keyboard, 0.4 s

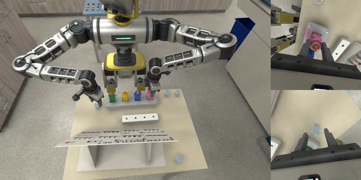R -208 713 433, 0 100 -1, -83 0 55, 50. L 104 682 486, 0 100 0, 21 0 -98, 35. Base. Camera 1614, 2 81 59, 100 -2 0

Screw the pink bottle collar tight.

L> z18
